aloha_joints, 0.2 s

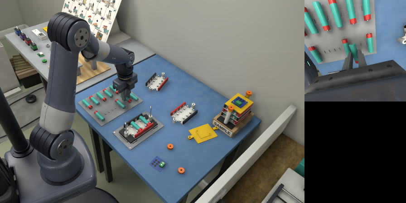R joints -28 31 96 0 53 -80, 422 198 48, 0 0 -100, 95 31 0, 17. Torso joints 520. Base. Camera 72 -612 878, 38 61 -70, 87 -49 4
[-0.497, 0.536, 1.680, 0.002, 0.921, -1.392, 0.15, 0.520, 0.000, 0.000, 0.000]

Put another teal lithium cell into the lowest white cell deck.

[-0.392, 0.430, 1.791, 0.001, 0.917, -1.474, 0.00, 0.520, 0.000, 0.000, 0.000]
